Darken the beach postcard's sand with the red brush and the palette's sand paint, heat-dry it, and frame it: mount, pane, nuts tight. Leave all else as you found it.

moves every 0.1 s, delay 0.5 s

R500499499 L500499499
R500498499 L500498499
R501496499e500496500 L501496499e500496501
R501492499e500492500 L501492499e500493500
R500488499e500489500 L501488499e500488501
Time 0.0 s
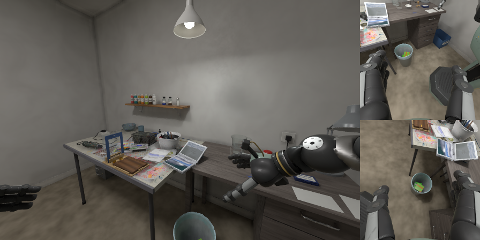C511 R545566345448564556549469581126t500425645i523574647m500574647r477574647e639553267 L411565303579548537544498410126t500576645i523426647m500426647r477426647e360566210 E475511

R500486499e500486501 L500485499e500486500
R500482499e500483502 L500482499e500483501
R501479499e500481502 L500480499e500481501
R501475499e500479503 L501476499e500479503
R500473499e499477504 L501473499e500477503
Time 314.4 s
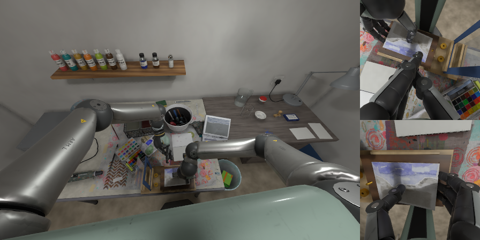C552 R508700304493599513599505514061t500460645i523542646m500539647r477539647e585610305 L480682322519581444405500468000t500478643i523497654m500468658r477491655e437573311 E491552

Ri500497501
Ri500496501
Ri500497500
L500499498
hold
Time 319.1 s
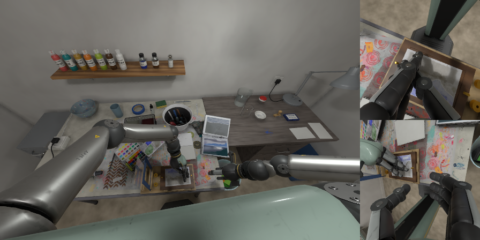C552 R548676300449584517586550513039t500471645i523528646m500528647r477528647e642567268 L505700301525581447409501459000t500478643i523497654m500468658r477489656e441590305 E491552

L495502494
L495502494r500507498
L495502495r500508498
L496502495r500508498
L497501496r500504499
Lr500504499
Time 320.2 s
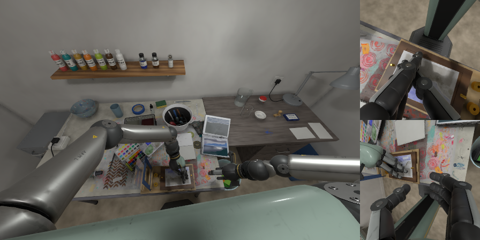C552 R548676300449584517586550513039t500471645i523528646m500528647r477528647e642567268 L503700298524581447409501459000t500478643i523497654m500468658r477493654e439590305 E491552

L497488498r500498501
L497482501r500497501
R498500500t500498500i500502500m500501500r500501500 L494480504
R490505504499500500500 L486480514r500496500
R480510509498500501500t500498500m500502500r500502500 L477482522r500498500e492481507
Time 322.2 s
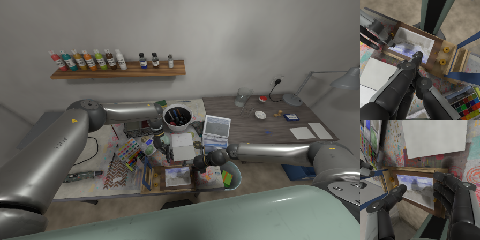C552 R515697316442581509582557506055t500463644i523535646m500536647r477536647e618598290 L482681321524581446409500460000t500478643i523497654m500468658r477495655e431573310 E491552

hold
R499500499 Lr500497500
R499501499
hold
R498501499 Lr500498500
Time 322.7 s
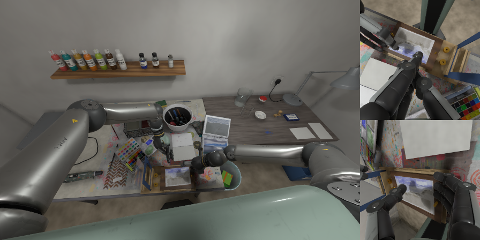C552 R514699316442581509582557506055t500463644i523535646m500536647r477536647e617599290 L482681321524581446409500460000t500478643i523497654m500468658r477491656e431573310 E491552

hold
hold
R497500498r500503501 Lr500496501
Lr500495501
R496500498 Lr500495501
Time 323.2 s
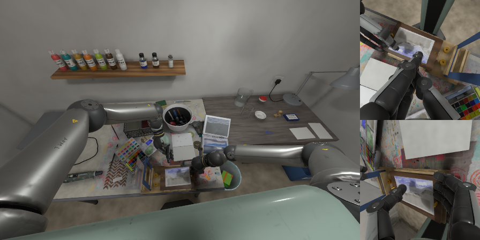C552 R514700316443581509582557506055t500463644i523535646m500536647r477535646e617600290 L482681321524581446409500460000t500478643i523497654m500468658r477494655e431573310 E491552

Rr500503501 Lr500495501
R497500499r500504501
hold
R498501499r500504501 Lr500497500
Lr500497500
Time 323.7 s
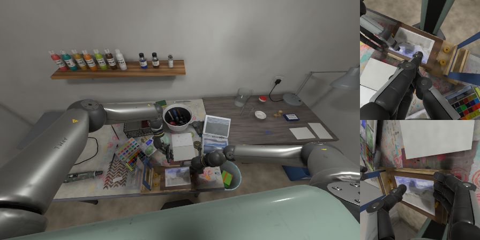C552 R513700316443581509582557506055t500463644i523535646m500536647r477534646e616600291 L482681321524581446409500460000t500478643i523497654m500468658r477494655e431573310 E491552

Rr500504501 Lr500497500
Lr500496501
Rr500505501 Lr500496501
R498501499 Lr500495501
R497501499 Lr500496501
hold
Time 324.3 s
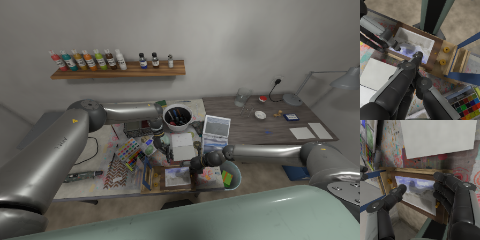C552 R512700316443582509582557506055t500463644i523535646m500536647r477535646e616600291 L482681321524581446409500460000t500478643i523497654m500468658r477494655e431573310 E491552

R496501499 Lr500497500
R496501498 Lr500498500
R496501498 Lr500500499
R496501497 Lr500501500
R496501497
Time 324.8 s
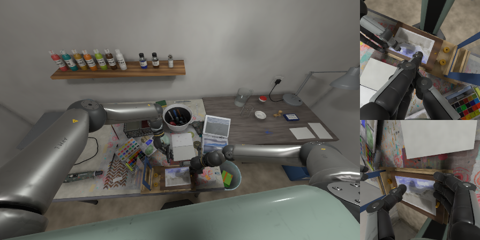C552 R512700316443582509582557506055t500463644i523535646m500536647r477535646e616600291 L481681321524581446409500460000t500478643i523497654m500468658r477491656e431573310 E491552

R496501496r500502502 Lr500501500
R495502496
R496502496
R497502496r500501501
hold
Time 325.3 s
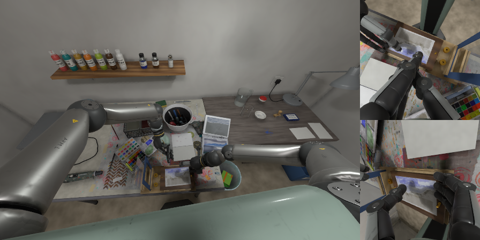C552 R512699316443582509582556506055t500463644i523535646m500536647r477538646e615600291 L481681321524581446409500460000t500478643i523497654m500468658r477489656e431573310 E491552

hold
R497502496r500501501
R496501496
R495501496
R495501495r500500501
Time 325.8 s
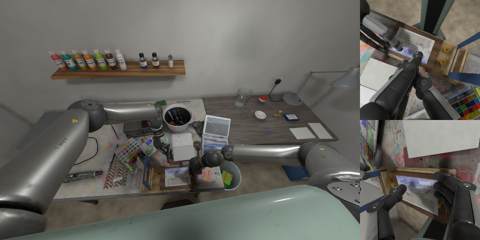C552 R511699316443582510582556506055t500463644i523535646m500536647r477537647e615601291 L481681321524581446409500460000t500478643i523497654m500468658r477491656e431573310 E491552

Rr500499500
Rr500498500
hold
Rr500497500
hold
R496500496r500496501
hold
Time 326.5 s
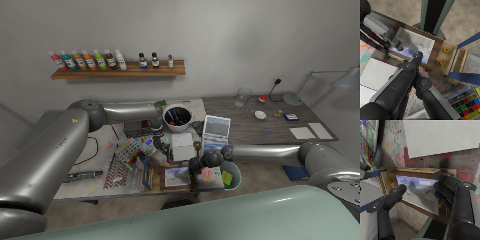C552 R510699315443582510582556507055t500463644i523535646m500536647r477538646e615601291 L481681321524581446409500460000t500478643i523497654m500468658r477491656e431573310 E491552

R497498497r500496501
hold
Rr500496500
hold
Rr500495500
hold
L499501498
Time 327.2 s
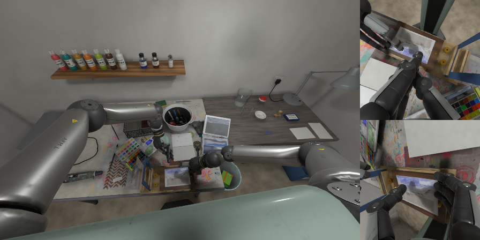C552 R510699315443582510582557506055t500463644i523535646m500536647r477537647e615601291 L481681321524581446409500460000t500478643i523497654m500468658r477491656e431573310 E491552

L498506494500501500500
Rr500495501 L498513490499503500500
L497520487499504499500
L497523485499505499500
L497524485499505499500
L497523487499504500500
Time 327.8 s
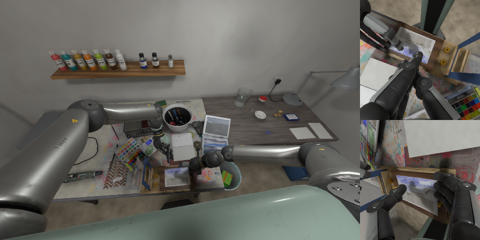C552 R511699315443582510582557506055t500463644i523535646m500536647r477537646e615601291 L481681321524581446408500460000t500478643i523497654m500468658r477491656e431574310 E491552

Rr500496500 L497520492499503500500
L499516496
L499512498
L499509499
Rr500497500 L499507499
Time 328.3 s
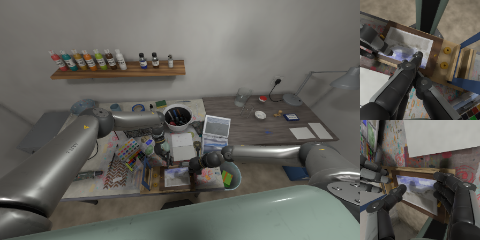C552 R511699315443582510582557506055t500463644i523535646m500536647r477535647e615601291 L480693314520579442406500467000t500478643i523497654m500468658r477491656e437582308 E491552

L498506498
L497506498
Lr500496501
L496506498r500495501
R495499497 Lr500494501
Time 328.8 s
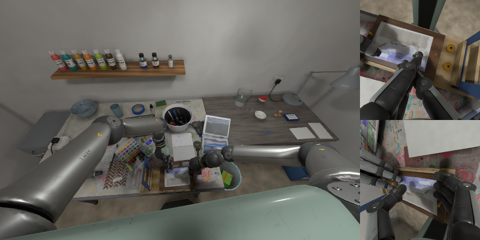C552 R510699315443582510582557506055t500463644i523535646m500536647r477535647e615601291 L480700313519578441405500469000t500478643i523497654m500468658r477493655e443587306 E491552

hold
R494499497 Lr500493502
R494500497 Lr500494501
R494500497 L496506498r500493502
R494500497 Lr500491502
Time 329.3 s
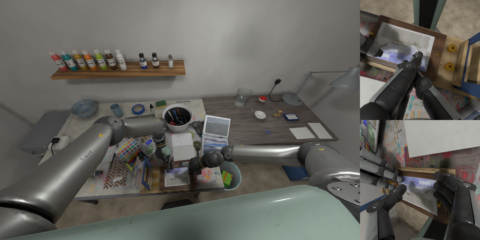C552 R510699316443582510582557506055t500463644i523535646m500536647r477536647e614601292 L481700314520579441405501469000t500478643i523497654m500468658r477494654e443587307 E491552

Lr500493502
R494500496r500494500 Lr500490502
hold
Lr500489502
Rr500493501 Lr500490502
Lr500489503
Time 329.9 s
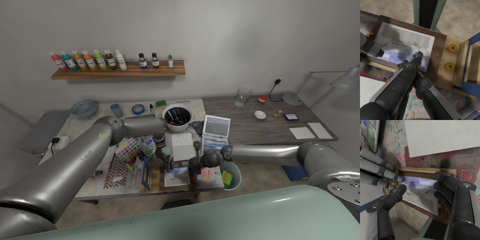C552 R510699316443582510582556507055t500463644i523535646m500536647r477537646e614601292 L480700314520579441405501469000t500478643i523497654m500468658r477494655e443587307 E491552

R494498497 Lr500489503
R494497497r500492501
R495496497
R495496498 Lr500491502
R495495498r500491500
R495494498r500490499 Lr500490502
R495494498r500489499
R497495500r500499499
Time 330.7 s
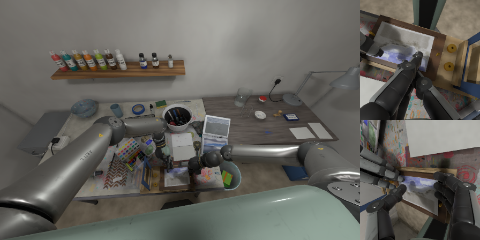C552 R509698316443582510582556507055t500463644i523535646m500536647r477538647e614601292 L480700314520579441405501469000t500478643i523497654m500468658r477494655e443587307 E491552

R498495500r500505500 Lr500490501
R498495500r500506500 Lr500490501
R497495500 Lr500491501
R497496500 Lr500483502
R497497500 Lr500482502
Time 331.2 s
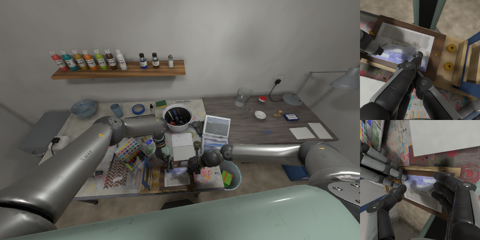C552 R508695315443581510582557506055t500463644i523535646m500536647r477529647e615600293 L481700314520579441405501469000t500478643i523497654m500468658r477493655e443587307 E491552

R497497500 Lr500481502
Lr500482501
Lr500482501
Lr500482501
Lr500485501
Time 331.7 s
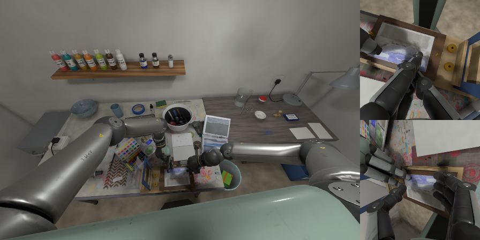C552 R507693315442581510582557506055t500463644i523535646m500536647r477535646e615600293 L480700314520579441405501469000t500478643i523497654m500468658r477494655e443587307 E491552

Lr500483502
Lr500485502
R501501499500498499500 Lr500486503
R504503500499495497500t500504500i500498500m500498500r500498500 L498506499
R507506501497492494500t500501500i500499500m500499500r500499500 Lr500487504
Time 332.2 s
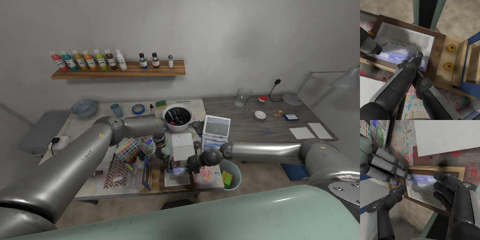C552 R507693315442581510582557506055t500463644i523535646m500536647r477535646e615600293 L480700314520579441405501469000t500478643i523497654m500468658r477490654e443587307 E491552

R510508501496489493500t500504500i500496500m500495500r500495500 L498507499
R511509500496488492500t500506500i500493500m500492500r500493500 Lr500487504
R511510500496488492500t500505500i500495500m500495500r500495500 L498508498r500487504
R507510500497491494500t500504500i500495500m500495500r500495500
R502511501498495497500t500504500i500495500m500495500r500495500
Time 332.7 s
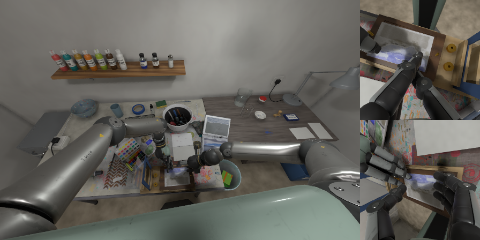C552 R508693315444582507583556508054t500463644i523535646m500535647r477535646e615599294 L480700314520579441405501469000t500478643i523497654m500468658r477489653e443588307 E491552

R499510500t500504500 Lr500487504
R498507500500500499500t500502500i500501500m500499500r500499500 Lr500485504
R498505499t500504499i500498499m500498499r500498499 Lr500488503
R498503499t500501500i500499500m500499500r500499500 Lr500483503
R498502500t500501500i500499500m500499500
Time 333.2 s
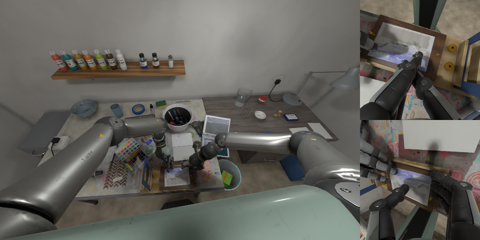C552 R514699315455589491586546522041t500469645i523528646m500528647r477528647e608598302 L481700314520579441405501469000t500478643i523497654m500468658r477492654e444588307 E491552

Rt500507499i500497500m500496500r500497500
R498501500t500513497i500494499m500493499r500494499 Lr500482503
R497500500t500514496i500493499r500493499
R496500499t500496502i500502501m500503501r500503501 Lr500481503
R494499499
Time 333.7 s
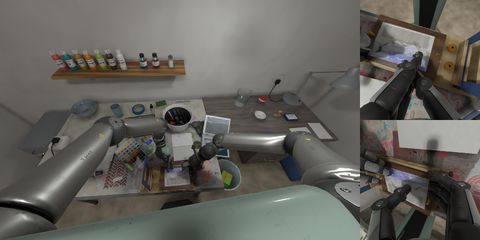C551 R513702316456589490586545523033t500473644i523525646m500524646r477524646e606600302 L481700314520579442405501469000t500478643i523497654m500468658r477494655e443587307 E491552

R494500499t500491503m500504501 Lr500480503
R495501500
R495501500 Lr500480503
R495501500r500502500 Lr500482502
R496500500 L498509497r500479502
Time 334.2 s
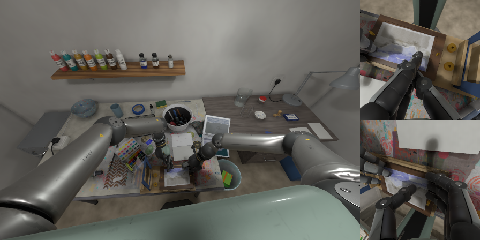C551 R513703316456589491587545522024t500481643i523521646m500523646r477520646e605600302 L480700314520579442405501469000t500478643i523497654m500468658r477493655e443587307 E491552

R496500500
R496499500 Lr500481503
hold
R497498500m500499500 Lr500481503
Rr500499500 Lr500482503
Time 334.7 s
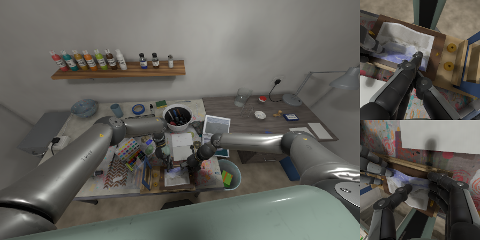C551 R511702315456589490587545522032t500475645i523524647m500525646r477524646e604600303 L481700315520579442405501469000t500478643i523497654m500468658r477493655e443587307 E491552

Rm500497500
hold
Rm500497499
Rm500497499
Rm500496499
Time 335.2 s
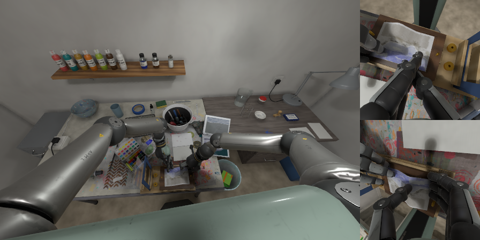C551 R510702315456589490587545522034t500475645i523524647m500527647r477525647e604600303 L480700314520579442405501469000t500478643i523497654m500468658r477491655e443587307 E491552

hold
Rm500496499 L498506497
L498502497
Rm500496499 L498496497r500482503
L499489497r500482503
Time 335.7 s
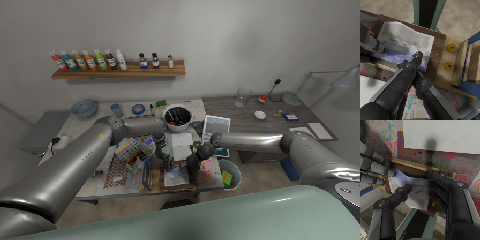C551 R510702315456589490586545522033t500475645i523524647m500526647r477524647e604600303 L480700314520579442405501469000t500478643i523497654m500468658r477492655e443587307 E491552

R499498499500500502500 L500482498500499500500r500496501
R499498499499501506500 L500479501501498500500r500511499
R499498499498502509500 L500477507501497500500r500514498
R499498500498503512500 L501475513501495501500
R499498500498503512500 L502476516502494501500r500507498
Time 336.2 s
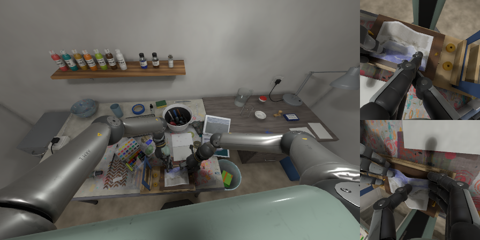C552 R510702314456589490586545522032t500475645i523524647m500524647r477524647e605600302 L480698313519579442405500469000t500478643i523497654m500468658r477478657e441585307 E491552

R499499500498503511500 L502481513501495501500r500504499
R497498499499502509500 L501488507501497500500
R497499499499502507500 L500495502
R497499499499501504500m500498500
R498500499500500502500
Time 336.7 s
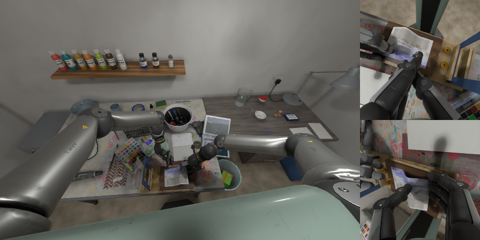C552 R510701315443582489580558518031t500475645i523524647m500524646r477524647e610600297 L481687318522580444407500463000t500478643i523497654m500468658r477487656e433577309 E491552

hold
hold
L499499499
hold
hold
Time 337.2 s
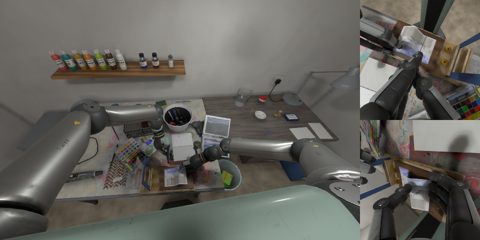C552 R509700315433574489572568514031t500475645i523524647m500524647r477524647e611601295 L482683321524581446408500460000t500478643i523497654m500468658r477491655e432576310 E491552

hold
L498500499
hold
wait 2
R499497499501499499500m500498499
R499495498503498498500
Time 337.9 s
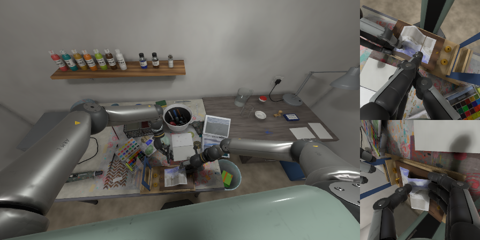C552 R509700315433573489572568514032t500475645i523524647m500524647r477524647e611601294 L481683321524581446408500460000t500478643i523497654m500468658r477491655e432576310 E491552

R498493498505497496500
R498492498506496496500
R498491497506496496500
R498492497507497495500
R497492497507497495500m500499500
R497492497507497496500
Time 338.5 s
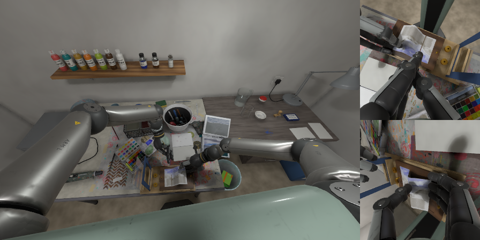C552 R509699315434575490573567517031t500475645i523524647m500524646r477524647e612601295 L481683321524581446408500460000t500478643i523497654m500468658r477491655e432576310 E491552

R497492496508498496500
R496492496509498496500
R496492496509499496500
R495492496509500496500
R495493496510501497500
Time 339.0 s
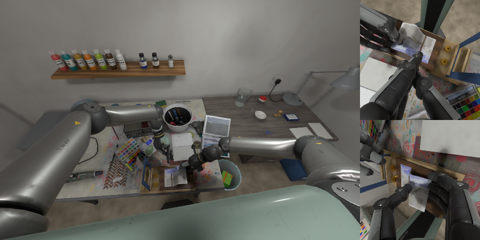C552 R508695314442581495577557530031t500475645i523524647m500524646r477524647e613598296 L481683321524581446408500460000t500478643i523497654m500468658r477491655e432576310 E491552

R494493496510502498500m500499501
R495495497508502498500
R496496498506501498500
R497498499504500499500
R498499499m500499500
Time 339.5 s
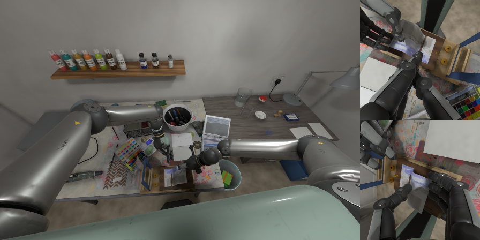C552 R507691312448585509580545540032t500475645i523524647m500524646r477524647e614598295 L481683321524581446408500460000t500478643i523497654m500468658r477491655e432576310 E491552

hold
hold
R499500499501501500500 L497499500
R499499499502501500500 L495498501
R498499499503501501500m500500499 L492498503
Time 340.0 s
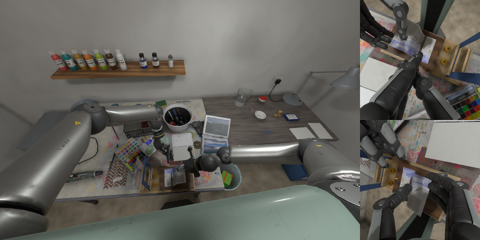C552 R506689312451585520582537543031t500475645i523524647m500524647r477524647e614600294 L481683321524581446408500460000t500478643i523497654m500468658r477491655e432576310 E491552

R497499499503502501500 L491498504
R497499498503502500500 L491499504
R497498498504501500500 L491499504
R497499498504501501500e498499503 L492499503
R498499498504502501500m500500501e497496508 L494498502
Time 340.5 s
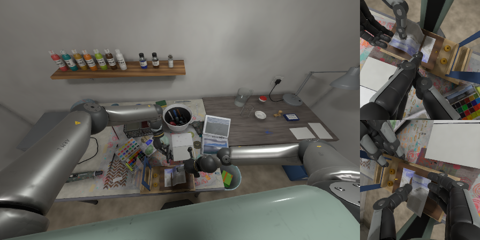C552 R505688312451585522583536543031t500475645i523524647m500523647r477524647e614600293 L480682322524581446408500460000t500478643i523497654m500468658r477491655e432575310 E491552

R497498498504502501500e494494512 L496499500
R497498498503502500500m500501501e492492516
R497499498503502500500e490491518
R497499498504502500500e489492518
Re490493516
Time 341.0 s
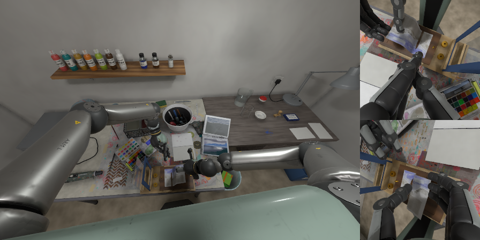C552 R505688311451583529584535542031t500475645i523524647m500524646r477524647e614600294 L476682325524581446408500460000t500478643i523497654m500468658r477491655e432575310 E491552

R499499499502501500500e492494512
Re495497506
hold
hold
hold
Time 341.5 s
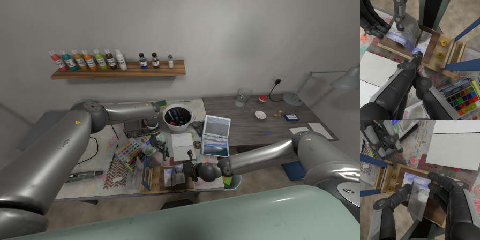C552 R504687311452580536585532542032t500475645i523524647m500524647r477525647e609596302 L475682325524581446408500460000t500478643i523497654m500468658r477491655e432575310 E491552

R498500499501501500500m500498500e497500503
R498500499501503500500e494501504
R498500499501504500500e492501506
R498501499502504500500m500497499e490501507
R498500499502505499500e488501508
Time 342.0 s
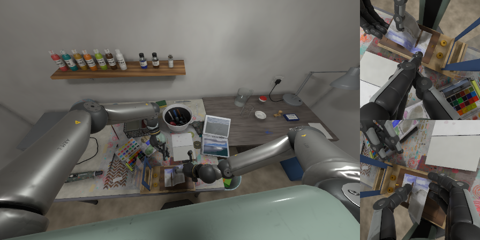C552 R504687311453580537585531541033t500475645i523524647m500526647r477524647e608595303 L475682325524581446408500460000t500478643i523497654m500468658r477491655e432575310 E491552

R498500499502505499500m500497499e487501508
R498500498502505499500e487502508
R499500498502505499500m500497500e486501509
R498500499502505500500e485502508
R498501499502505500500e484502508
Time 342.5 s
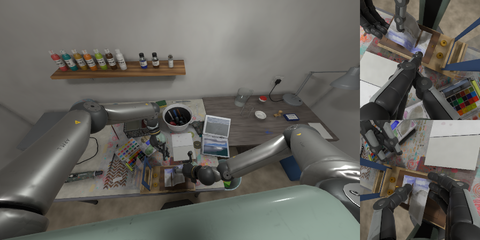C552 R503687311455579542588530537033t500475645i523524647m500525647r477524647e603596306 L475682325524581446408500460000t500478643i523497654m500468658r477491655e432575310 E491552

R498501499502505499500
R498500499502505499500e485503506
R499500498502505499500
R498499499501505499500
R498500498501506500500
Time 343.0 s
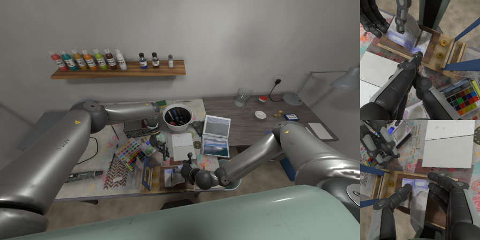C552 R503687311460578548591528529032t500475645i523524647m500524647r477524647e596597311 L475682325524581446408500460000t500478643i523497654m500468658r477491655e432575310 E491552

R499500499501506500500e487504503
R498500499501506499500
R498500499500506499500e489502502
R498500499500506500500
R498499499500506500500m500498499e491501502
